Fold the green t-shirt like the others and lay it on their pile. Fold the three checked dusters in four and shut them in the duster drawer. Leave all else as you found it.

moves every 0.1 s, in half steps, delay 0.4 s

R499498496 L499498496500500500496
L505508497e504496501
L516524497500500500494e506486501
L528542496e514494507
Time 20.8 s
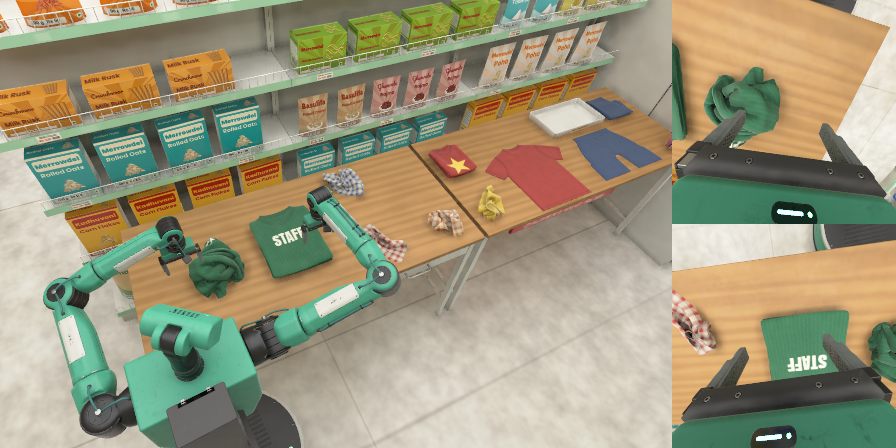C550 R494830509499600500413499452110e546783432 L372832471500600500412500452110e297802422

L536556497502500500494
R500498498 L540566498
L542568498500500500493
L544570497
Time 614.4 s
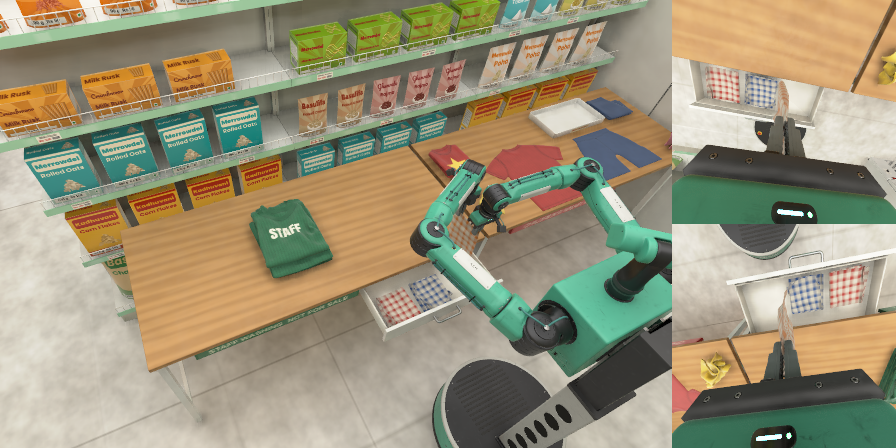C550 R643815507496600506410499456003e733759533 L632814530502600493590501544005e581758455

R513512475498502498500 L512508477500502500500
R515518471 L514516477
R513526475498502498500 L514522479
R513532481 L513526483
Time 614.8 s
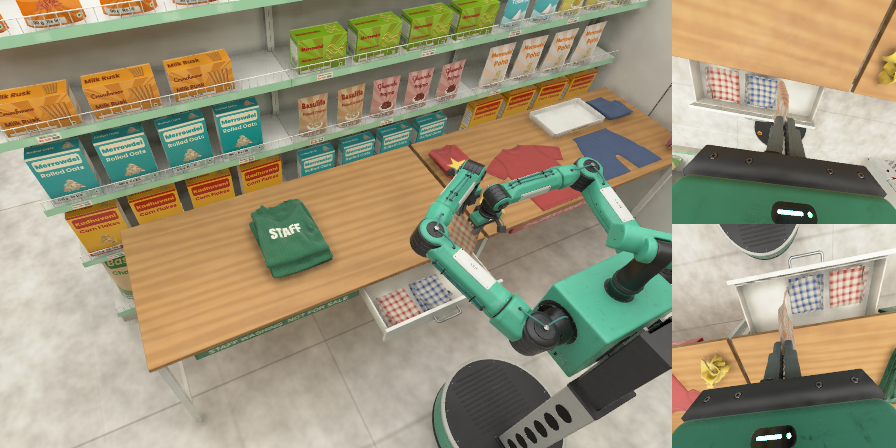C550 R643815507496600506410499456003e733760533 L632814530502600493590501544005e581758454

R510536488 L509530486
R507538493 L508532490
R505538495 L505532495e498514502
R504538497 L504534497e501514504
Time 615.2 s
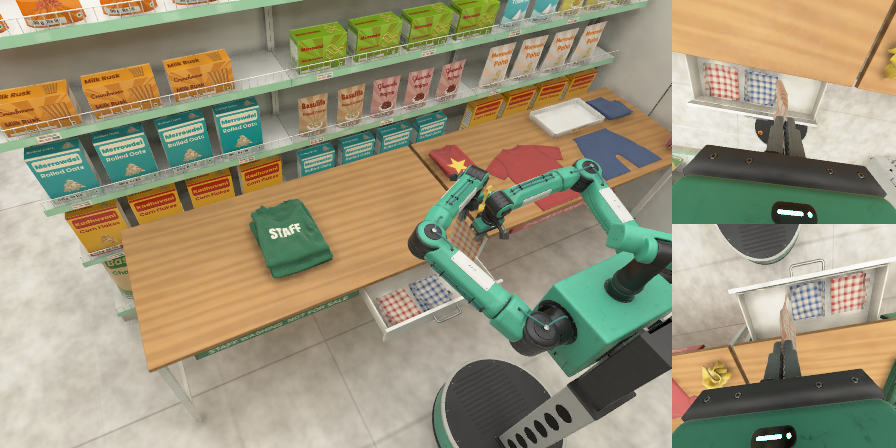C550 R646820501497600505410499457003e734762533 L635818525502600493590501543005e579759453

R502538500 L504534497e501520504
R502538500 L504536499e501522504
R502532502 L502532500
R504528499 L502528500
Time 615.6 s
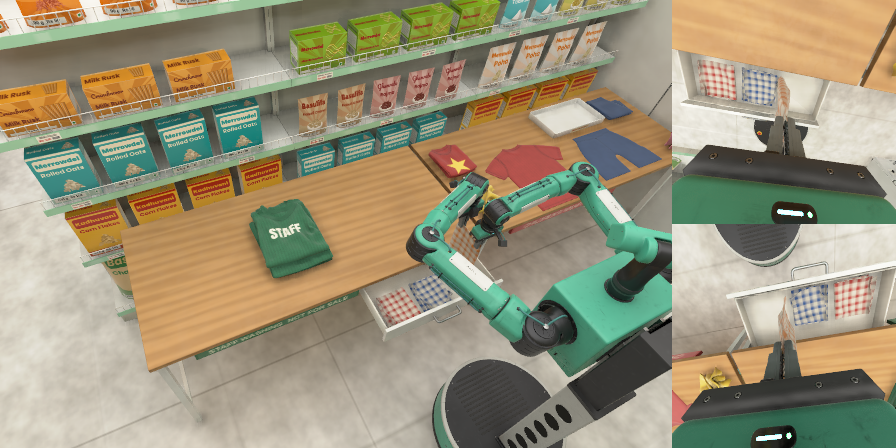C550 R647827499497600505410499457003e733766534 L636824523502600493590501543005e578763453

R504522499 L504520499
R504514499 L504512499
R502506500 L502506498
hold
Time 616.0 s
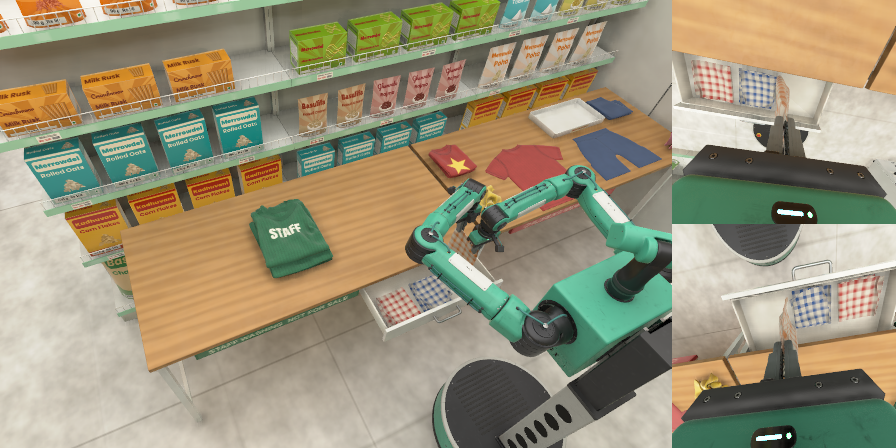C550 R647836500497600505410499457003e733771534 L637833523502600493590501543005e578766454

hold
R502498498
hold
hold
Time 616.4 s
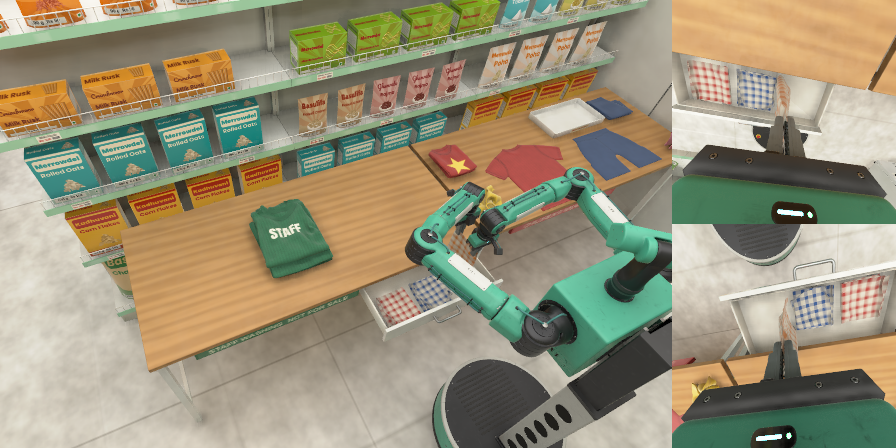C550 R648840500497600505410499457003e733773534 L637836523502600493590501543005e578768454

hold
hold
hold
R507506496 L510506498502502498500
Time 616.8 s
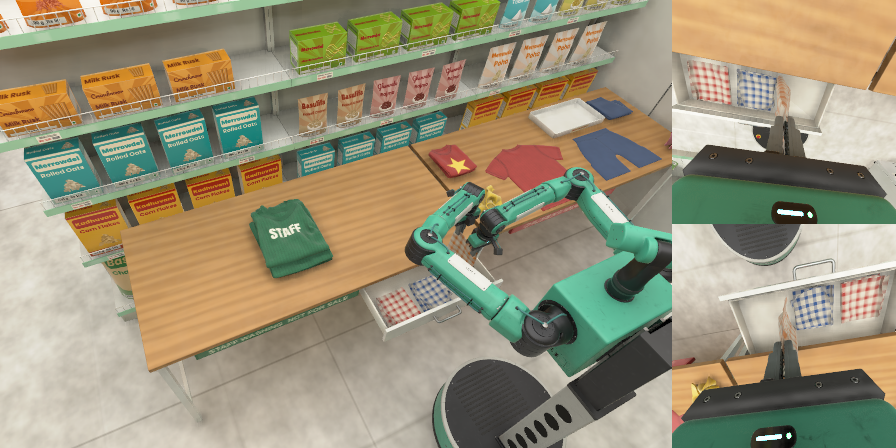C550 R648840500497600505410499457003e733773534 L637836523502600493590501543005e578768454

R515516495 L518516496
R522526496498498502500e517510505 L524528499500500500500
R524532499496498503500e524516507 L527536503498500502500e521516522
R525536505497500505500 L527538505499500504500
R526538507497500505500 L526536509499500506500
R526540507497500505500 L528542509497500507500
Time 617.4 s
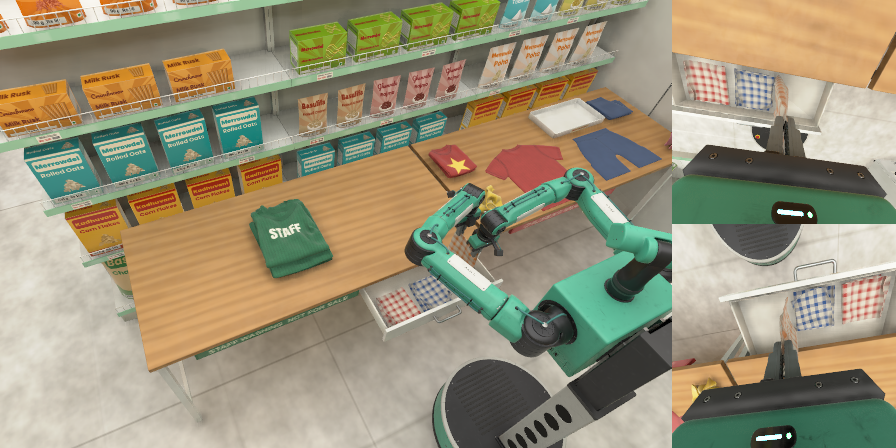C550 R649841499497600505410499457003e734774535 L638838523503600494591500542005e579770455

R525532511499500506500 L529534511497500505500
R527534511499500506500 L531534510499500504500
R531534510497500505500 L531532512499500504500
R531534510497500505500 L531532512499502504500
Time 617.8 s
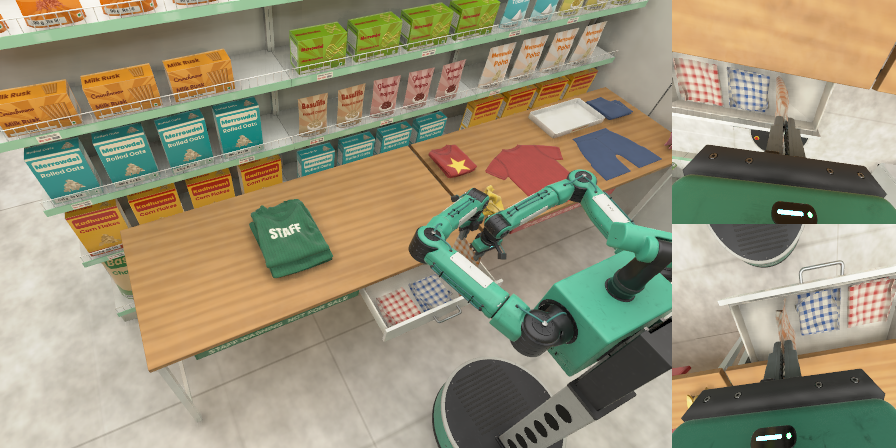C550 R653849500494600503410496457003e740778536 L643845524501600493591502542005e583773460

R531534510 L531534510499500504500e538520527
R529534513498500502500e533516504 L531534510e540516525
R529532515498500502500 L529532513500500502500
R529530513 L527530513500500502500
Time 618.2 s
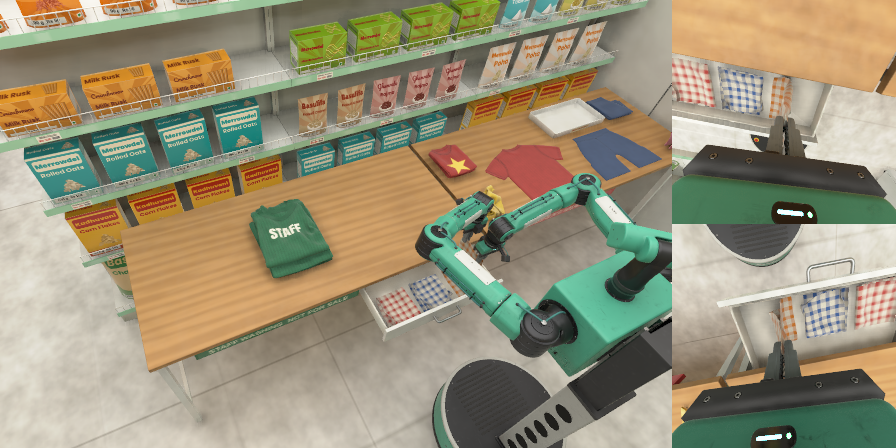C550 R659857502490599501410492457003e749784538 L649854527497600491590507542005e591777465

R529534511500500502500 L527534511498500502500
R529534511 L527532511
R529534513498500502500 L527534511500500502500
R527536511 L529536511
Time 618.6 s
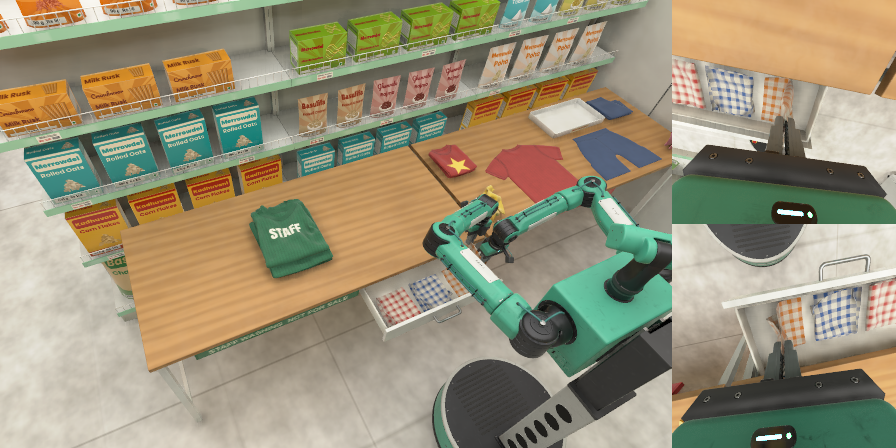C550 R665864506488599500411489457003e757787538 L656861530494599489590510542005e598781470

R527536513 L529534513
R527536511 L527534511
R527536511e522510496 L527534511
R524532509 L524532509
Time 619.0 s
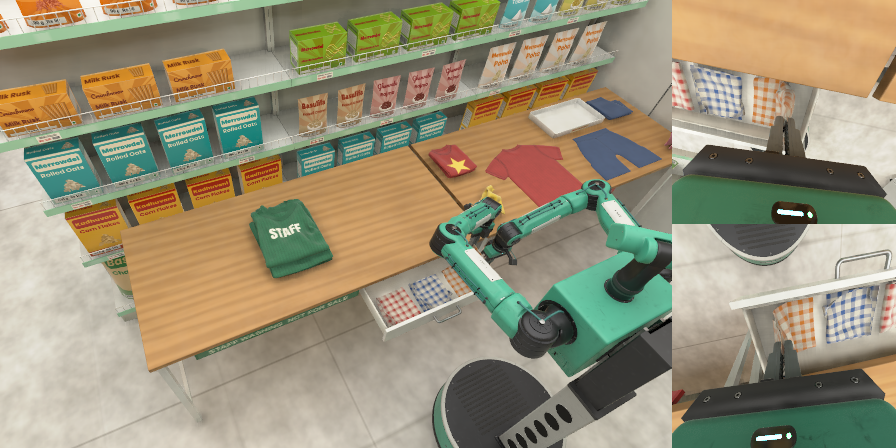C550 R672873509486599499411487457003e764792538 L662870533493599488590512541005e606786474

R522528508 L520528506
R515520505 L515522503
R509512502 L509512502
R504506501 L504504501
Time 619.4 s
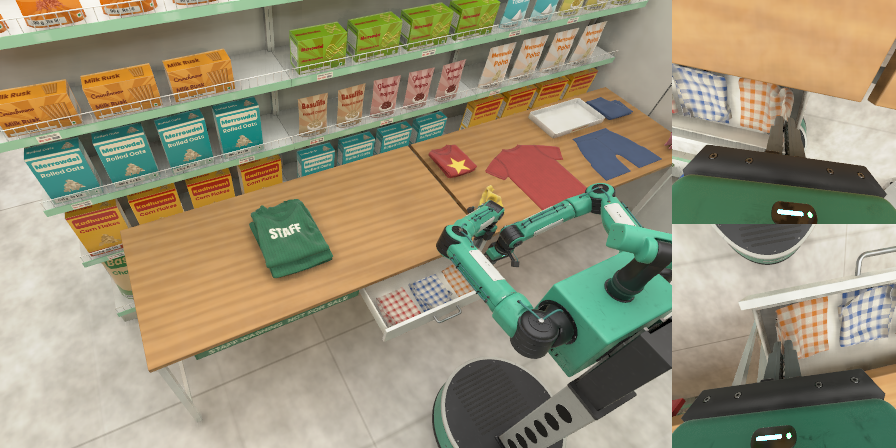C550 R678881512486599499411487457003e769795537 L669878536493599488590512542005e613792477

hold
hold
hold
hold
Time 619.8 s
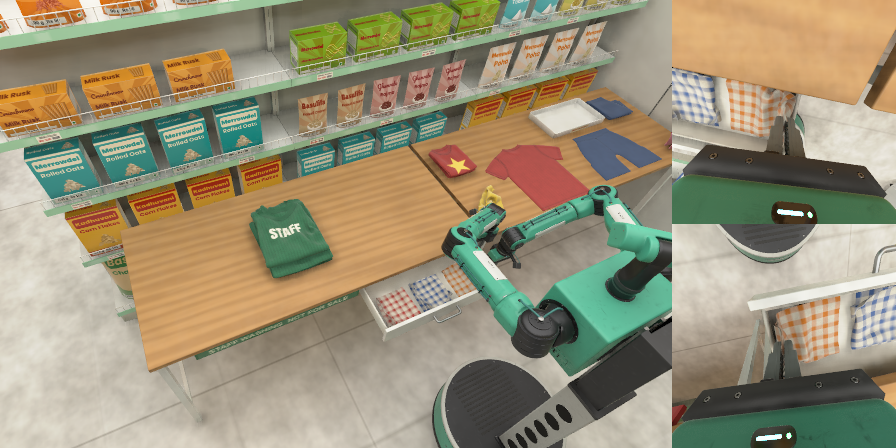C550 R682886513486599499411486457003e773797536 L672883538492599489590512542005e618796478

R499498496
L497498496
R497498496
L497498496
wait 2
R499492496502500500500 L497492496
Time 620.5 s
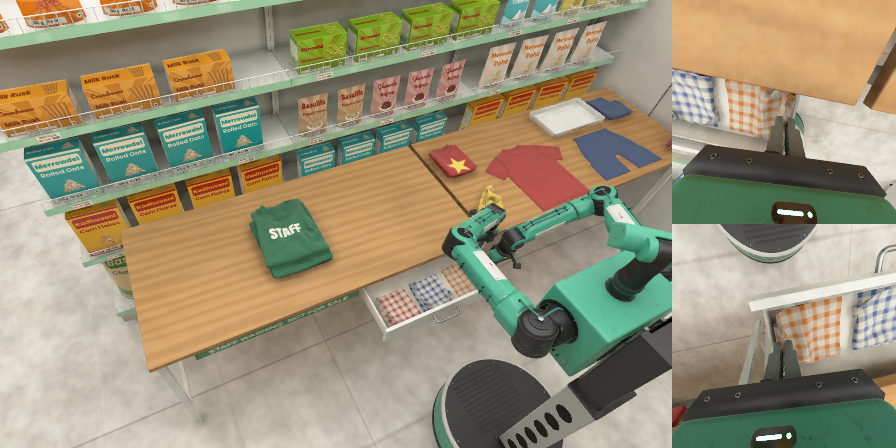C550 R682886513486599499411487457003e773797536 L672883538492599489590512542005e618796478

R499488496504500497500 L497486495502500498500
R497482495505500493500 L495480493503500495500
R495480493504500491500 L490478492503500493500
R492478491504500491500 L486478493502500491500
R490480492505500493500 L486480493502500491500
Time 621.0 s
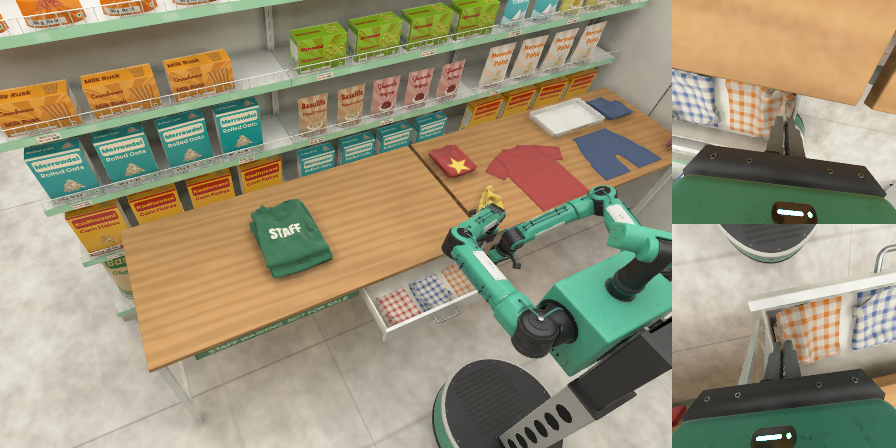C550 R682886513486599499411487457003e772797536 L672883538492599489590512541005e618796478

R488482492503500493500 L488484490503500493500e474490491
R488486490503500493500e470490504 L490488490503498493500
R490490492503500495500 L490490492503498495500
R493492495501500496500 L493492495
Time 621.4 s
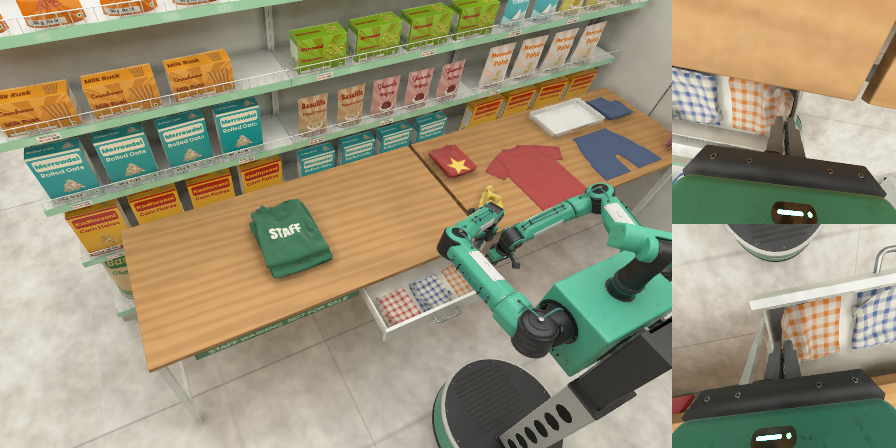C550 R681882513491600502410493457003e768795537 L670879537497600491591507542005e612794476

R497496496 L497496496
hold
hold
L500498498
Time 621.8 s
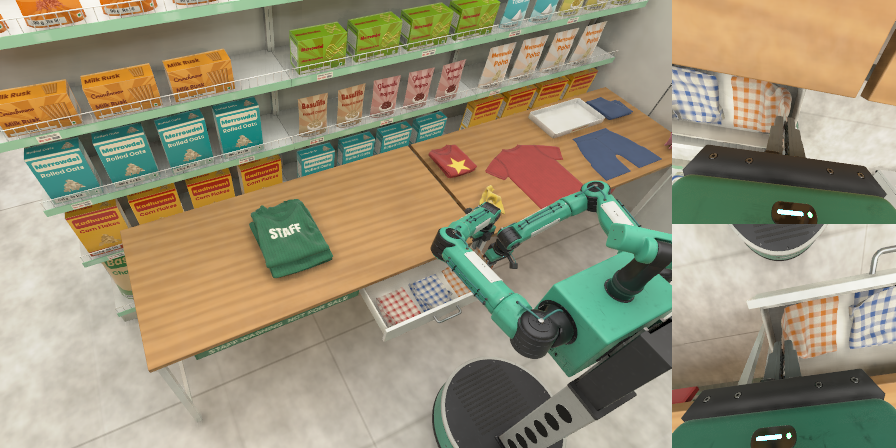C550 R679879511495600505410498456003e763793538 L668876535502600493591502542005e606792474

R500498498
R498492498500500502500 L497492496
R496484499 L495484495
R496474499499500504500 L495474495498500502500
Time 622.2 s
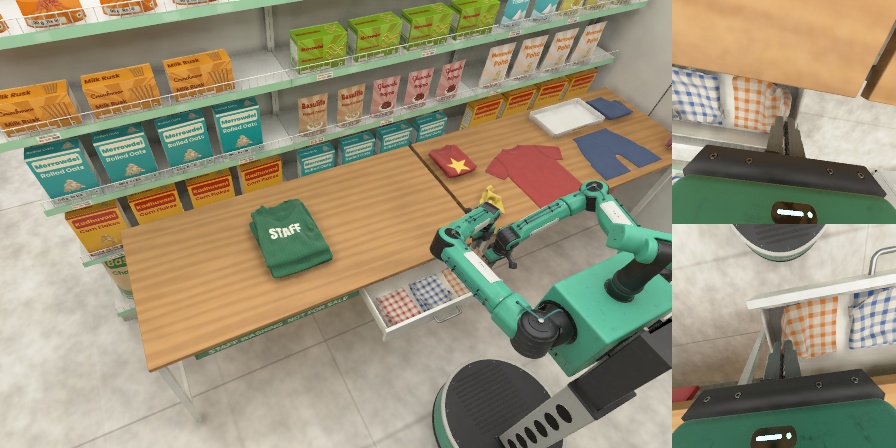C550 R678879511497600504410499457003e762792538 L667876535502600493591502542005e606792474

R495468497499500504500 L497470495499500504500
R498466498499500504500 L499468496499500504500
R498468498497500505500 L499468496497500505500
R498472498497500505500 L499470496497502505500
R498476498499500504500 L500474498499502504500
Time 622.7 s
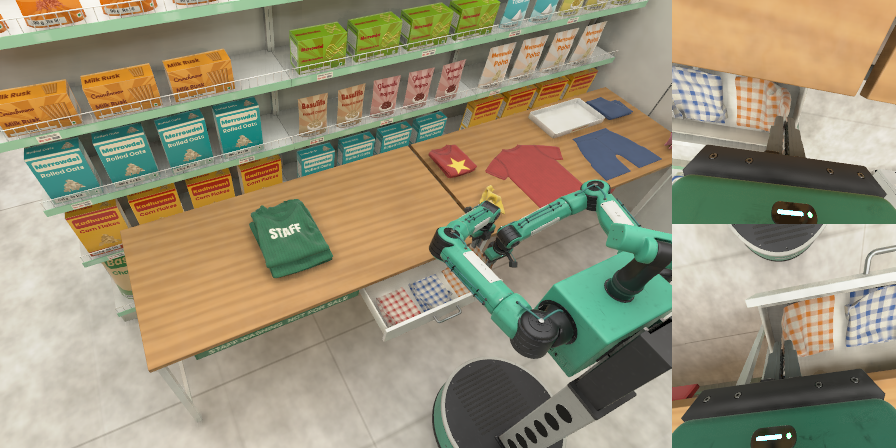C550 R677876511495600504410497457003e763791538 L667873535501600493591502542005e605790473

R500480498499500504500 L500478498499500504500
R500486498 L500484498e509488506
R499492496 L500492498
R499496496
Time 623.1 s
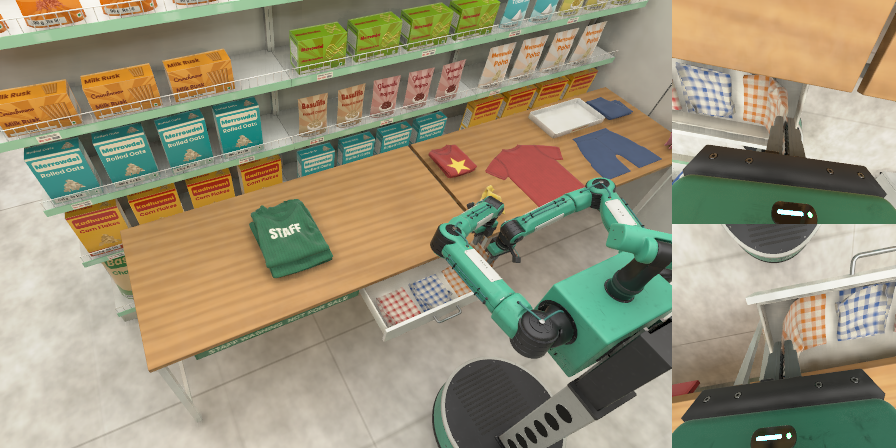C550 R677870511491600502410493457003e766789538 L666868534498600491591506542005e606786474

hold
hold
hold
hold
